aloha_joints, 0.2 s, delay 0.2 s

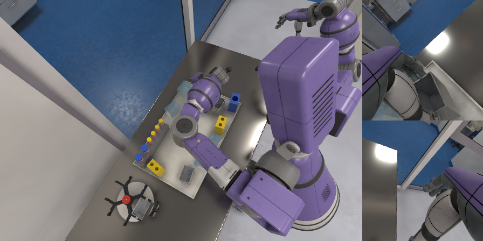R joints 6 65 66 115 71 -106 12, 323 -517 282, 0 0 -100, 96 -27 0, 96, tips 15 -12 123, 21 106 124, 4 106 125, -12 107 122. L joints 110 -1 -97 83 52 -80 89, 527 -141 112, 0 0 -100, -100 2 0, 64, tips 15 -6 125, 24 -86 126, 7 -86 125, -10 -41 57. Torso joints 465. Base. Camera 150 319 1030, 34 -25 -91, -76 -64 -11
[1.923, -0.019, -1.696, 1.445, 0.907, -1.392, 1.551, 0.67, 0.015, -0.006, 0.125, 0.024, -0.086, 0.126, 0.007, -0.086, 0.125, -0.010, -0.041, 0.057, 0.101, 1.142, 1.146, 2.011, 1.241, -1.851, 0.214, 1.00, 0.015, -0.012, 0.123, 0.021, 0.106, 0.124, 0.004, 0.106, 0.125, -0.012, 0.107, 0.122, 0.465, 0.000, 0.000, 0.000]

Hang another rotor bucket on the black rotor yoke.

[2.077, 0.048, -1.576, 1.514, 1.054, -1.530, 1.498, 0.51, 0.017, -0.035, 0.121, 0.023, -0.071, 0.125, 0.006, -0.070, 0.122, -0.010, -0.042, 0.057, 0.100, 1.141, 1.144, 2.013, 1.240, -1.850, 0.215, 1.00, 0.015, -0.012, 0.123, 0.021, 0.106, 0.124, 0.004, 0.106, 0.125, -0.013, 0.107, 0.122, 0.466, 0.000, 0.000, 0.000]
